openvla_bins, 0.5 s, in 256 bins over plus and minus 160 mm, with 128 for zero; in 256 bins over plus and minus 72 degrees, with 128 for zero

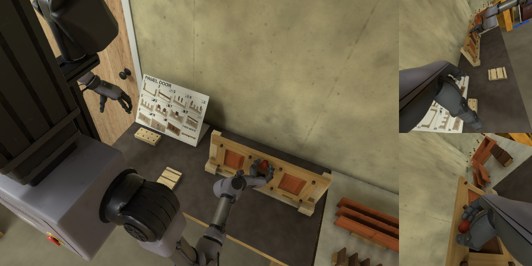R 278 136 1096, 45 -66 60, 84 55 -2, 39, tips 15 20 124, 23 73 125, 5 74 125, -11 40 65, -27 38 58. L -364 -99 1108, -3 67 74, -100 2 -7, 96, tips 15 12 123, 26 -105 124, 5 -106 125, -16 -106 122, -40 -102 103. Base. Camera 1141, 2 -67 -74

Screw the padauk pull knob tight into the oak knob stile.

126 130 131 118 143 114 105 130 135 128 128 128 128 128 128 128 128 128 128 128 128 128 128 128 128 128 128 128 255 128 128 128 128 128 128 128 128 128 128 128 128 128 128 128 128 128 128
